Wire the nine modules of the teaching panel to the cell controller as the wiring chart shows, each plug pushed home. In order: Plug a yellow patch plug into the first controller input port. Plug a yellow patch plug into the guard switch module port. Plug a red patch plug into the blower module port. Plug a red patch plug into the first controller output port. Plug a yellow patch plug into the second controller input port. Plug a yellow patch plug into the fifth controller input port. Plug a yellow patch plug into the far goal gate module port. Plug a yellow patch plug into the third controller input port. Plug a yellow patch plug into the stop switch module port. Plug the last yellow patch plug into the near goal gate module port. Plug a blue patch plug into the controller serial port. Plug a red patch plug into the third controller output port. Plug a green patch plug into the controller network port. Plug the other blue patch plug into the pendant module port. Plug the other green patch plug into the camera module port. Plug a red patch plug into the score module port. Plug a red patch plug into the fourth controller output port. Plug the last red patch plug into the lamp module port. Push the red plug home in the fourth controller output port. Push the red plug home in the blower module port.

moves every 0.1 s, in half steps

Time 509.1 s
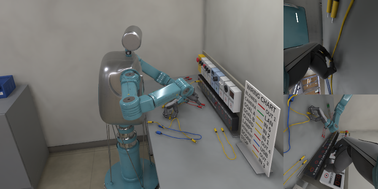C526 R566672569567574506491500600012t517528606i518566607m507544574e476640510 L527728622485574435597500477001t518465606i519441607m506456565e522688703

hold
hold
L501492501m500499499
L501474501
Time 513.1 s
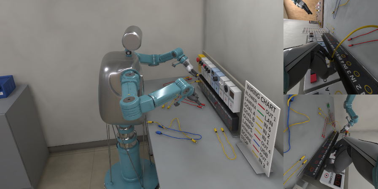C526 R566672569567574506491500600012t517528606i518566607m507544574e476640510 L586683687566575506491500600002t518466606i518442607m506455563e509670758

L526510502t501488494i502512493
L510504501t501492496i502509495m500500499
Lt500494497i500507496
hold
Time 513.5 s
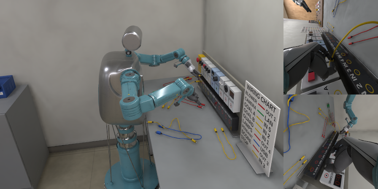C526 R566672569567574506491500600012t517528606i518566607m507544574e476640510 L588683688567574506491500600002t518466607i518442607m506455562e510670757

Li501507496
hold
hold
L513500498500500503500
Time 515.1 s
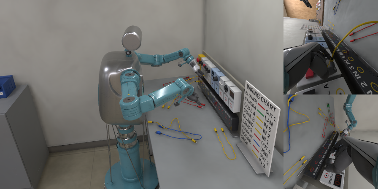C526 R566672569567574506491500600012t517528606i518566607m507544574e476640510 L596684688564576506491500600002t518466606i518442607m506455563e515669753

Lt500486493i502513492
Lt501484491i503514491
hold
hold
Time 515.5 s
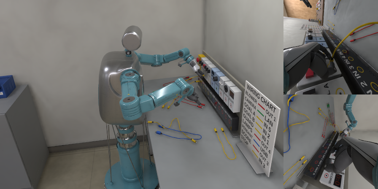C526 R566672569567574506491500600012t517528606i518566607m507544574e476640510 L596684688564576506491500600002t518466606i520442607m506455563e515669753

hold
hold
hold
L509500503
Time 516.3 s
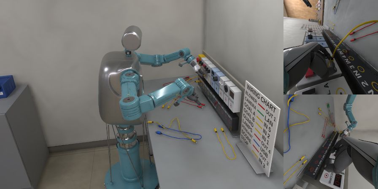C526 R566671569567574506491500600012t517528606i518566607m507544574e476640510 L597684688564577506491500600002t519466607i519442607m506455563e515669752

L518500504
L520500505
L521500507
L523500505
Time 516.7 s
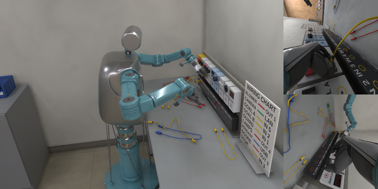C526 R566671569567574506491500600012t517528606i518566607m507544574e476640510 L599684688564577505492500600002t520466606i519443606m506455563e516669751

L521502504
hold
hold
L507502501t498487493i501510495
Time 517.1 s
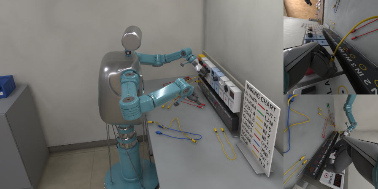C526 R566671569567574506491500600012t517528606i518566607m507544574e476640510 L600684688564576506491500600003t520466606i519443606m506455563e517668751

L504500501t499496498i500504499
L501500501t500501500i501500500
R503502503 L497498500i500499500
R506506517500504500500 L484490499500500497500t500502500i500497500
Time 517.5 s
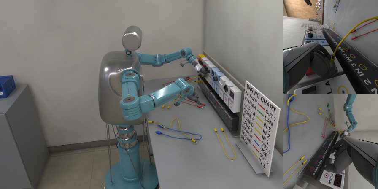C526 R566672570567574506492500600012t517528606i518566607m507544574e476640510 L599683688565576506491500600004t520467607i519442606m506455563e517668751

R509512537499510501500 L467482497500500494500t500503500i500497500
R514520558499516501500 L446470496500500494500t500505500i500494500m500501502
R522526576500520500500 L431462495t499504500i499495501m500501505
R526532588501524499500 L419460503t498502500i499495501m500500506
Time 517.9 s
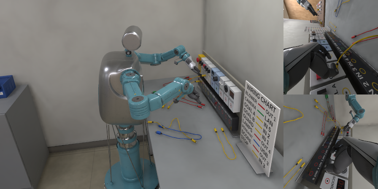C526 R570677583566575497504501600012t517528606i518566607m507544574e486641511 L587676687567574506491500600011t520472606i518436607m506456566e512668756

R526532594501524499500 L417464518m500500506
R526532597500524500500 L426476546m500500506
R529532597500526500500 L438488571t499500500m500501505e421472563
R529532597500526497500 L447496585e405466565
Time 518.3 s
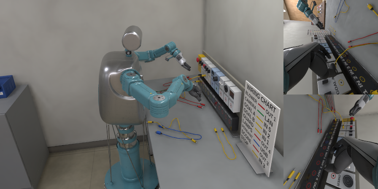C526 R576684603564575485522500597012t517528606i518566607m507544574e509645519 L572672698567574506491500600012t518472606i518434607m506456573e500663767

R528532596500526497500 L451500589e397458559
R528532596500526500500e604534597 L451500589
R528532596500526500500e595532607 L454500589
R528534596499524499500 L454502589
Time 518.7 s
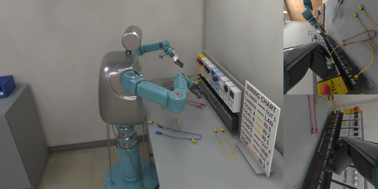C526 R582691623561575473540500592012t517528606i518566607m507544574e531652539 L562672717567574505491500600012t518472606i518434607m506456574e477652779

R529534594499524499500 L454502589501500501500
R529534594499526499500 L454500586
R529534594500526500500 L458500582
R529536594500524500500e527522625 L466500570500498500500
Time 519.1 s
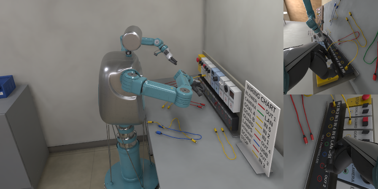C526 R588698643555575463557500582012t517528606i518566607m507544574e543660565 L553672735567574506491500600012t518472606i518434607m506456574e456630780

R526540591499524499500e516520623 L474498553
R523552580499520499500e503526610 L484500529
R519564565500516500500e491532591 L495500509
R514564538500510500500e487530557
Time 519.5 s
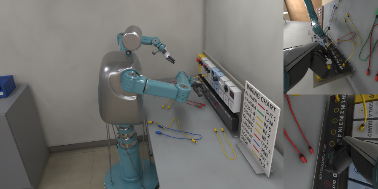C526 R593709659549575455568500574012t517528606i518566607m507544574e544665588 L550672741567574507490500600012t518472606i518434607m506456574e450625778

R506554517e489524529
R503534503500502500500
R501514501
hold
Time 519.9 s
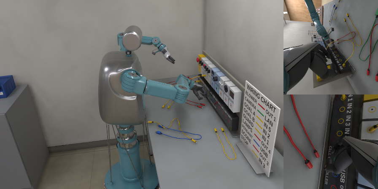C526 R593715660548575454569500573012t517528606i518566607m507544574e542669593 L550672741567574507490500600012t518472606i518434607m506456574e450626778

hold
hold
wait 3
R496518499499498499500
R490536499
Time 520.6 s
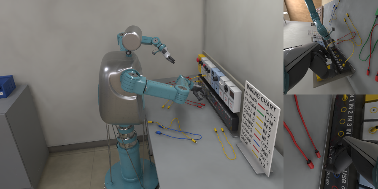C526 R592718660549574454568500573012t517528606i518566607m507544574e542669592 L550672741567574507490500600012t518472606i518434607m506456574e450626778

R490542499500498500500
R494538500
R499528501
R503518506
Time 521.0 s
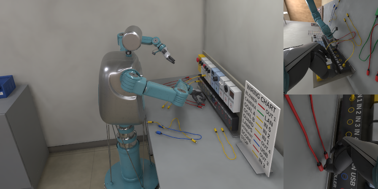C526 R592725660549574454568500574012t517528606i518566607m507544574e540674593 L550672740567574507490500600012t518472606i518434607m506456574e450626778

R507512510
R512508511
R512508511
R509510511
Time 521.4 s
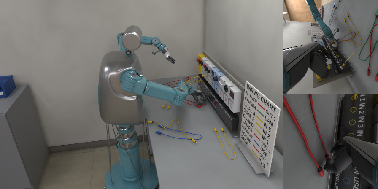C526 R594727662549574454568500574012t517528606i518566607m507544574e540674596 L550672741567574507490500600012t518472606i518434607m506456574e450626778

R504514507
R503514503
hold
R500504500i499500501
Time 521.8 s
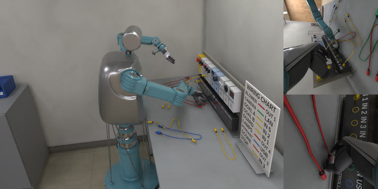C526 R594729663549574455568500574012t517528606i518565607m507544574e539675597 L550672740567574507490500600012t518472606i518434607m506456574e450626778

Rt501502501i500498501
Rt501505501i500496501
Ri501496500
Ri501495500
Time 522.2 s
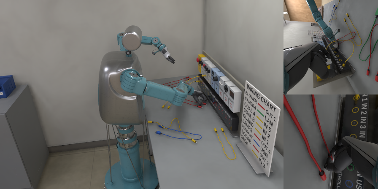C526 R594729663549574455568500574006t517532607i518562608m507544574e539675597 L550672741567574507490500600012t518472606i518434607m506456574e450626778

Ri501495500
Rt500502500
Rt500502500i500495501
Rt501501500i499500500
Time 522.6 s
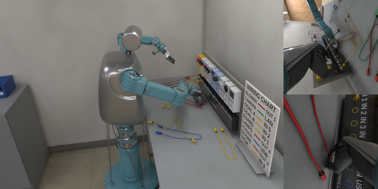C526 R594728663550574455567500574003t517533607i518558608m507544574e539675597 L550672741567574507490500600012t518472606i518434607m506456574e450626778

Rt501504497i501495497m500500499
Rt502510494i502490494m500500497
Rt502514491i503485491
Rt502514493i503486492m500500497
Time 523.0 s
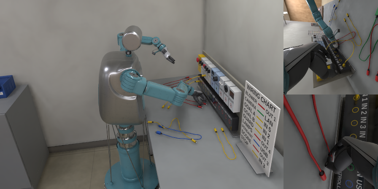C526 R594729663550574455568500574002t518534605i519558607m507544572e539675597 L550672741567574507490500600012t518472606i518434607m506456574e450626778

Rt502515492i503485491m500500497
Rm500500497
Rm500500497
Ri503484491m500500497
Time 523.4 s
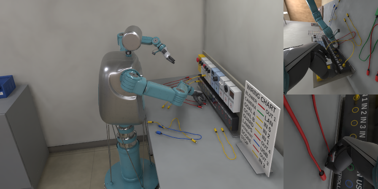C526 R594729663549574455568500574002t518534606i519558607m507544568e539675597 L550672741567574507490500600012t518472606i518434607m506456574e450626778

hold
Rm500500497
R500506497
R500504497m500500497
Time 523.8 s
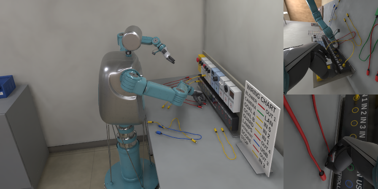C526 R594728663550574455567500574002t518534606i518558608m507544565e539675597 L550672741567574507490500600012t518472606i518434607m506456574e450626778

R500492497
R497474497500498500500
R487450499500492500500t501513493i503486491m500501499e515474478
R475436501500484500500t500509495i502490494e520466470
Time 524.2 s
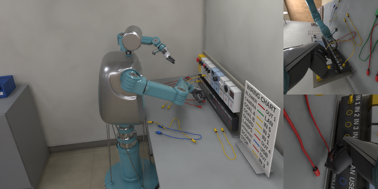C526 R592721663551574457564500577002t518534606i518557608m507545563e541673595 L550672741567574506491500600012t518472606i518434607m506456574e450626778

R459434502500476500500t500507496i502492495m500501499
R446438504500470500500t500509495i502490494
R441440504500468500500t500510495i502489493
R438442504499466501500t501512494i502487492
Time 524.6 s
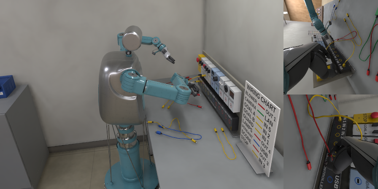C526 R581708664560574470546499589002t518534606i518557608m507545562e544667586 L550672740567574506491500600012t518472606i518434607m506456574e450626778

R438442504499464501500t501514493i503486491
R439442506500464500500t501515492i503485490e509462467
R439442506500466500500
R439442509499466501500t502516491i502484489
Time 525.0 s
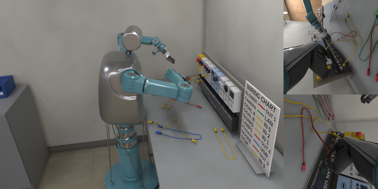C526 R568695666566574486521500598002t517534606i519557608m507545562e545659578 L550672741567574506491500600012t518472606i518434607m506456574e450626778

R438444513499466501500
R440444517500466500500
R440446520500468500500
R441446524499468501500
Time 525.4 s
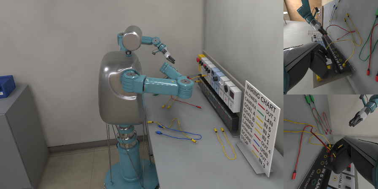C526 R555683670567574502496500600002t517534606i520557608m507545562e547653576 L550672740567574506490500600012t518472606i518434607m506456574e450626778

R440448528499468501500t502513494i502487492
R440448531500468500500t501510496i501489494
R440448531500468500500t501507497i501491495e505458521
R443448531500470500500i502491495
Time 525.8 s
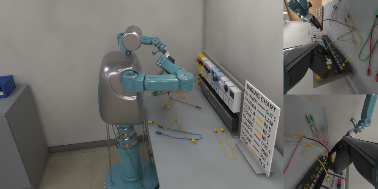C526 R542672678565574518473501596002t517534607i518557608m507545562e548644580 L550672741567574507490500600012t518472606i518434607m506456574e450626778

R443448531501470501500
R443448531500468503500
R447442530499468501500
R451438528500470500500
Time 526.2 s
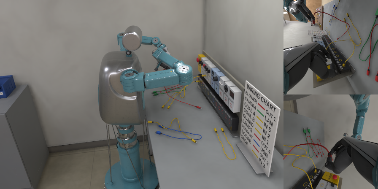C526 R530660685559574532452501588002t517534607i519557608m507545562e548636586 L550672741567574507490500600012t518472606i518434607m506456574e450626778

R458432524500470500500
R465426519500470500500
R474422516501470501500t501509496i502491494
R480420512501472501500t501510495i502489493m500500501
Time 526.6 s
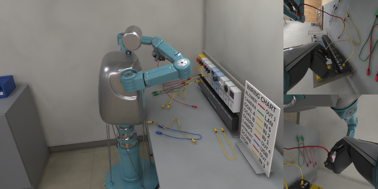C526 R523644689550574544434500575002t517534607i520557608m507545562e547628590 L550672741567574507490500600012t518472606i518434607m506456574e450626778

R487418507500474500500t501512494i502488492
R490416504500474500500t501514493i501486491
R492416506500474500500t502515492i503485490
R494418506500474500500t502517491i503484489
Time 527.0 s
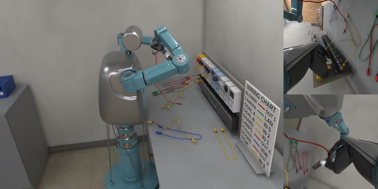C526 R520626691541574553420500560002t517534607i519557608m507545563e545622593 L550672740567574507490500600012t518472606i518434607m506456574e450626778

R493418504500476500500
R493418504500476500500e482456519
R493416504500476500500e475440515
R493416504500476500500e469434515
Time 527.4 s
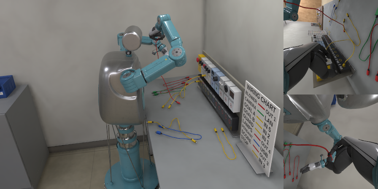C526 R518608692530574560411500545002t517534607i519557608m507545563e541613598 L550672741567574507490500600012t518472606i518434607m506456574e450626778

R494418506500476500500e464434518
R494422506500476500500e461438521
R494436503500480500500e464450521
R496454502500486500500e471464516
